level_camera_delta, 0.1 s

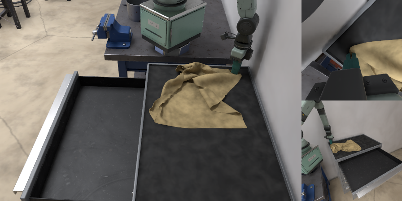R 369 724 963, 0 100 0, -57 0 -82, 3. Camera 850, 0 68 73, 100 0 0

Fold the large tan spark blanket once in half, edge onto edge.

R499504500500500500502
